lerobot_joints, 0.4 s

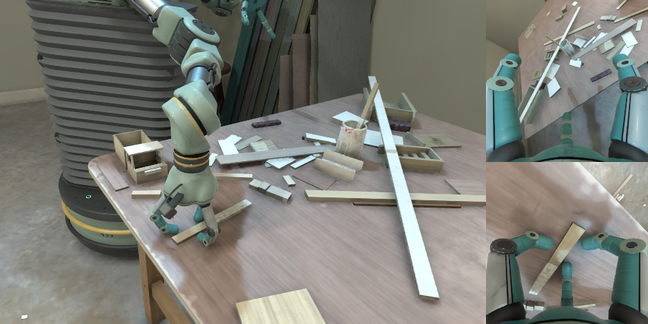R joints 62 18 95 62 -34 -97 167, 398 -627 -1, 0 0 -100, -77 64 0, 47, tips 0 -32 133, 27 16 132, -27 16 132. L joints 54 49 -49 136 -144 69 -89, 480 73 315, 55 -68 -48, -81 -57 -12, 142, tips 0 82 147, 71 -41 147, -71 -41 147. Torso joints 180. Camera 516 -1102 437, -6 87 -49, 99 11 8
{"right_j1.pos": 61.7, "right_j2.pos": 18.3, "right_j3.pos": 95.1, "right_j4.pos": 61.5, "right_j5.pos": -34.4, "right_j6.pos": -97.4, "right_j7.pos": 166.6, "right_grip.pos": 33, "right_thumb_x.pos": 0.0, "right_thumb_y.pos": -31.5, "right_thumb_z.pos": 132.6, "right_index_x.pos": 26.9, "right_index_y.pos": 15.8, "right_index_z.pos": 132.3, "right_middle_x.pos": -27.0, "right_middle_y.pos": 15.7, "right_middle_z.pos": 132.3, "left_j1.pos": 53.6, "left_j2.pos": 48.6, "left_j3.pos": -49.0, "left_j4.pos": 136.1, "left_j5.pos": -144.5, "left_j6.pos": 68.9, "left_j7.pos": -88.7, "left_grip.pos": 100, "left_thumb_x.pos": 0.0, "left_thumb_y.pos": 82.0, "left_thumb_z.pos": 146.6, "left_index_x.pos": 71.1, "left_index_y.pos": -41.0, "left_index_z.pos": 146.5, "left_middle_x.pos": -71.1, "left_middle_y.pos": -41.1, "left_middle_z.pos": 146.5, "t1.pos": 180.4}

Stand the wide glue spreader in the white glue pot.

{"right_j1.pos": 61.5, "right_j2.pos": 18.3, "right_j3.pos": 95.2, "right_j4.pos": 61.3, "right_j5.pos": -34.4, "right_j6.pos": -97.3, "right_j7.pos": 166.7, "right_grip.pos": 22, "right_thumb_x.pos": 0.0, "right_thumb_y.pos": -22.8, "right_thumb_z.pos": 132.5, "right_index_x.pos": 20.1, "right_index_y.pos": 12.2, "right_index_z.pos": 132.1, "right_middle_x.pos": -20.1, "right_middle_y.pos": 12.2, "right_middle_z.pos": 132.1, "left_j1.pos": 53.6, "left_j2.pos": 48.6, "left_j3.pos": -49.0, "left_j4.pos": 136.1, "left_j5.pos": -144.5, "left_j6.pos": 69.0, "left_j7.pos": -88.7, "left_grip.pos": 100, "left_thumb_x.pos": 0.0, "left_thumb_y.pos": 82.0, "left_thumb_z.pos": 146.6, "left_index_x.pos": 71.1, "left_index_y.pos": -41.0, "left_index_z.pos": 146.5, "left_middle_x.pos": -71.1, "left_middle_y.pos": -41.1, "left_middle_z.pos": 146.5, "t1.pos": 180.3}
